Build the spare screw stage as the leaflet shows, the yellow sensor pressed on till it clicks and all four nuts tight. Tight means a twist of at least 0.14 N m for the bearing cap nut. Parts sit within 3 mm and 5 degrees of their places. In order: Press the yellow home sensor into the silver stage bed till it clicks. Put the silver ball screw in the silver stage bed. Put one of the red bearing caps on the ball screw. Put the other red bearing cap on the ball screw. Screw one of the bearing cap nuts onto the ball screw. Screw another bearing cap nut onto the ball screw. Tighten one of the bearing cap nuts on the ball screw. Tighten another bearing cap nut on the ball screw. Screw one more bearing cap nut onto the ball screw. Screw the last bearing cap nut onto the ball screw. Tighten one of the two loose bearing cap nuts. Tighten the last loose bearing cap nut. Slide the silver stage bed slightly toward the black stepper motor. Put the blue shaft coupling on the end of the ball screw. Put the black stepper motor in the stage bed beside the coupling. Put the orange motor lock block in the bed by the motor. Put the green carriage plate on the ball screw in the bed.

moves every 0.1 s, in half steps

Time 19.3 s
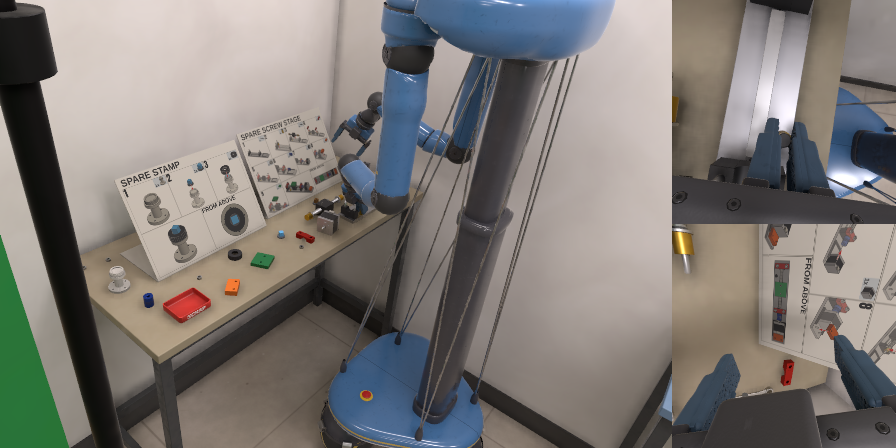C532 R517696688459588525419452534094e607664633 L535731639529590534577500436012e542663544

hold
L500500500
hold
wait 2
L499500498500500500510
hold
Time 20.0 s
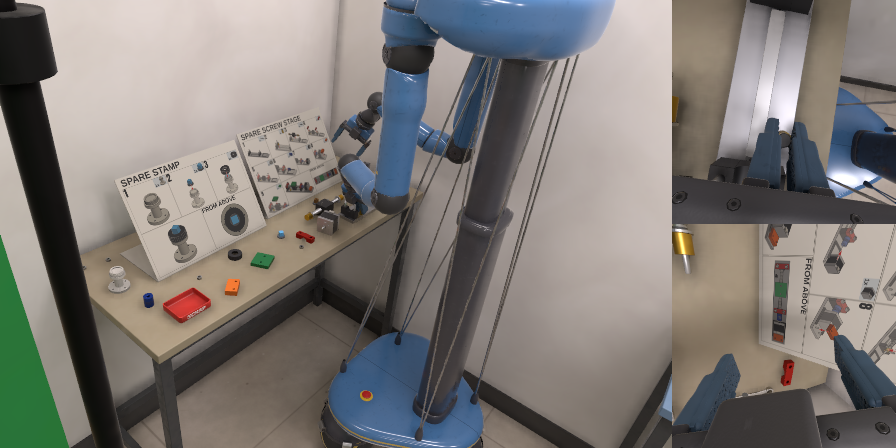C532 R517696688459588525419452534094e607663633 L535731639529590534577500436012e542663544

hold
hold
hold
hold
R499502496497500500468 L501494502
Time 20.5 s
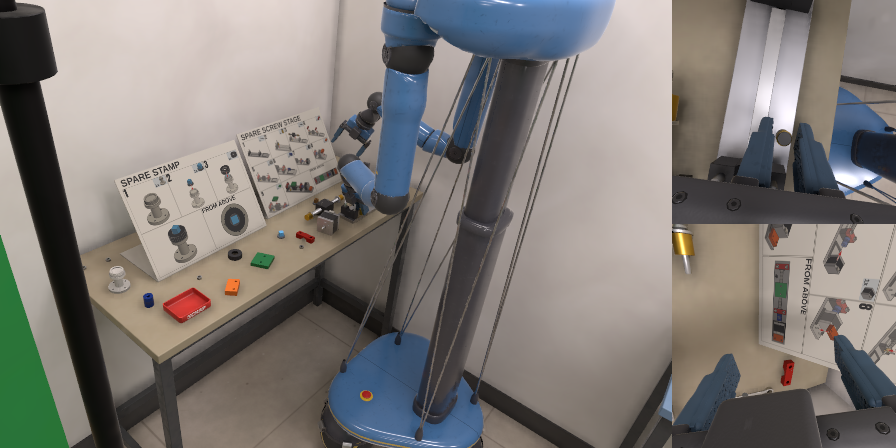C532 R517696687459588525419453534094e607663633 L535731639529590534577500436022e542663544

R495508481493500498500 L502480499
R488518461485502497500 L500462497
R479532434475504495500 L499440498
R472542414465506493500 L492430494500500500540
R469546404461506491500 L474432478500498500540
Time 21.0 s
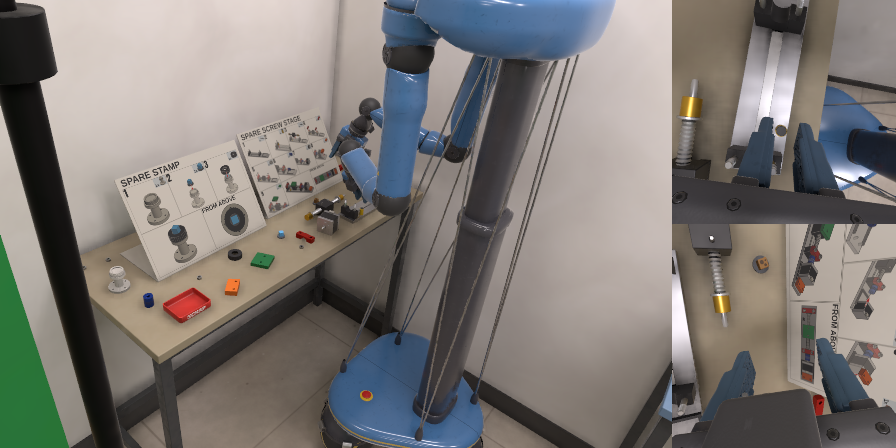C532 R512704671464593506418465546062e605663634 L534717638528590534577500436022e543663542

R469546401461506491500 L452452459498496501540
R468544399460506492500 L430488439498494501540
R469542401460506489500 L414516426500494500540
R470542405461504488500 L410526421499494498540
R473536415465504490500 L409526420497494500532
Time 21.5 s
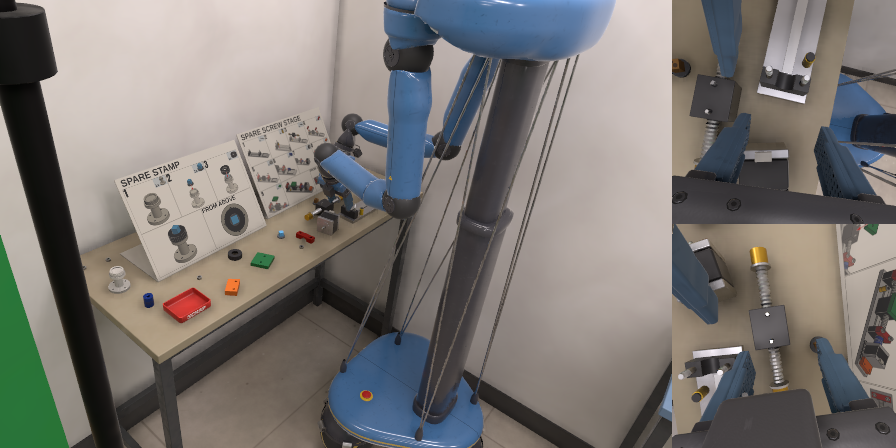C532 R503716644473592474419493558062e596662636 L513716620527590535580500440070e549663538

R481524440475504495500 L409528420498492501500
R489514465485502497500 L410528421498492501500
L416526425498494501500
L426522434497494503500
R500500500 L446516451
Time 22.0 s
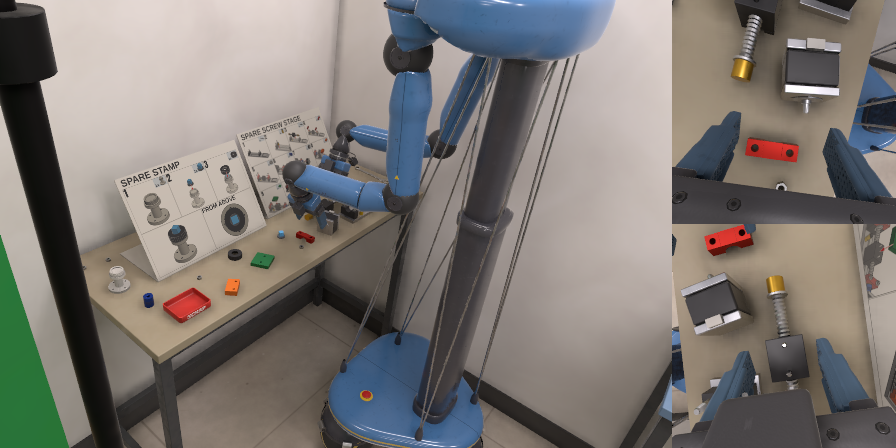C532 R501719638474590465420500560062e593662636 L490723600524590537584500446080e549663544

L467510470498498501500
L484504487
hold
hold
R501508502
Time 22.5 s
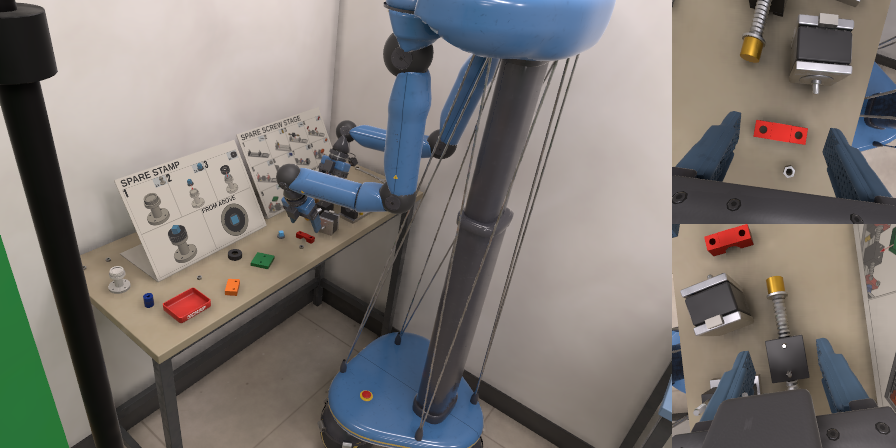C532 R501719638474590465420500560062e593662636 L487723598523590537584500446080e547663546

R501518502
R501526502
R500532500
R500534500
R500530500
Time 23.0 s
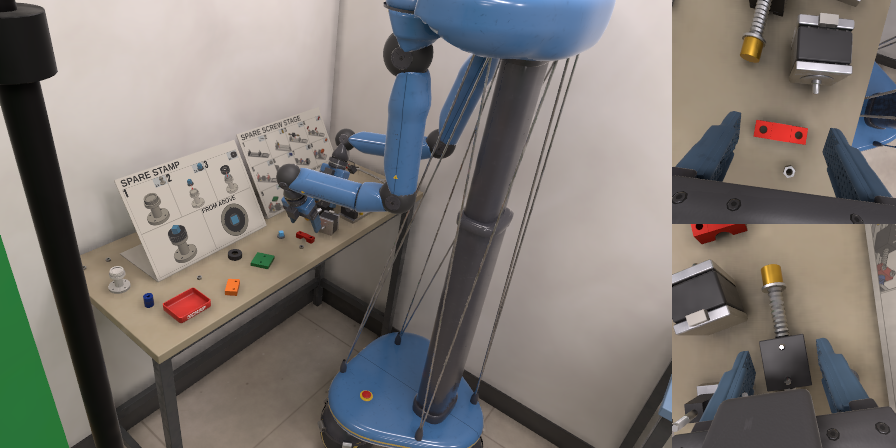C532 R501727638474590465420500559062e592662636 L487723598523590537584500446080e547663546

R500522500
R500514500
hold
R500502500
R500500500500502500460
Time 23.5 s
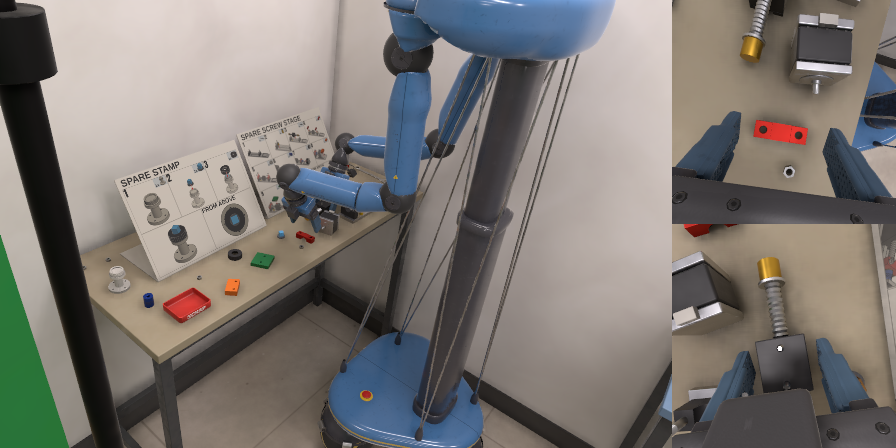C532 R501730638474590465420500560062e592661637 L487723598523590537584500446080e547663546

R502500499500502500460
R502498499500500500460
hold
R500500500500500500460
R500500500500500500490
R500500500500500500490
R500500500500500500490
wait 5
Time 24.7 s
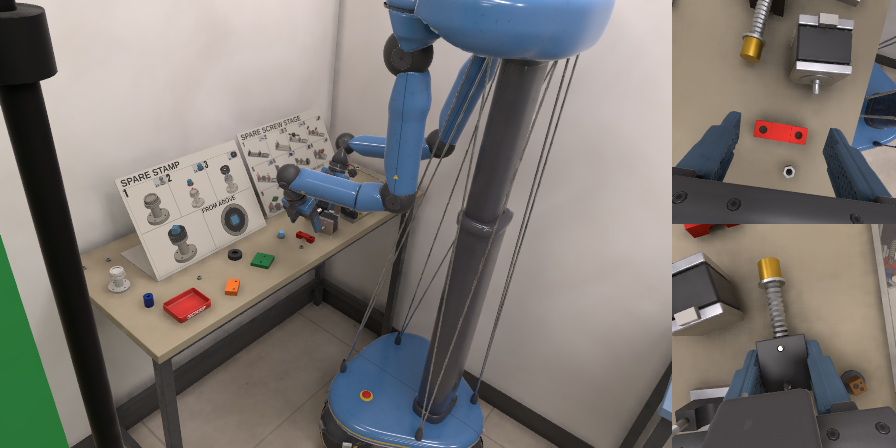C532 R501730638474590465420500560044e592662636 L487723598523590537584500446080e547663546

R500488500
R501472502
R503442503
R515418506
R543408514500502500500
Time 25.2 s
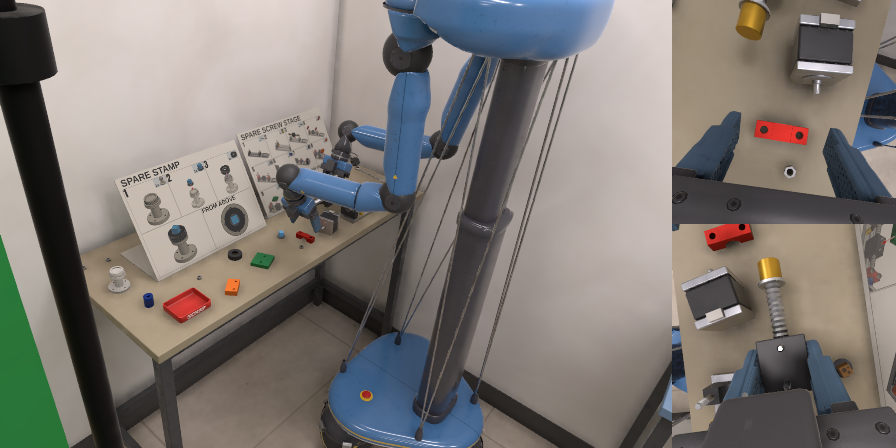C532 R504716639474590466420500560044e595662636 L487723598523590537584500446080e547663546

R570414525
R587434532500504500500
R594460534
R594498534499504498500
R585530530
